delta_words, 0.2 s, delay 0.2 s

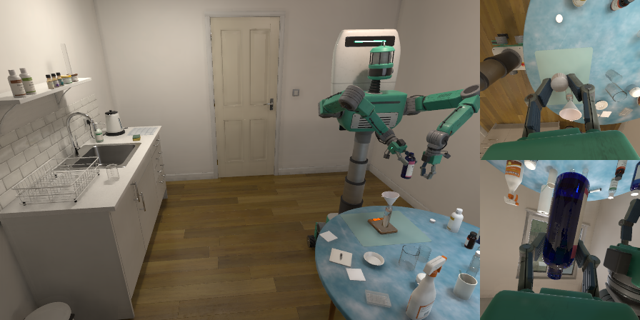R 877 595 1308, 26 43 -87, 96 0 29, 46. L 1008 694 1346, -1 100 0, 24 0 -97, 27. Base. Camera 1010, -1 40 92, 100 1 0

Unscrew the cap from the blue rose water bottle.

R left 18 down 12 away 11 tipaway 7 cw 1 tipleft 2 close 9 L right 16 down 87 away 9 tipaway 0 close 27 B500500500
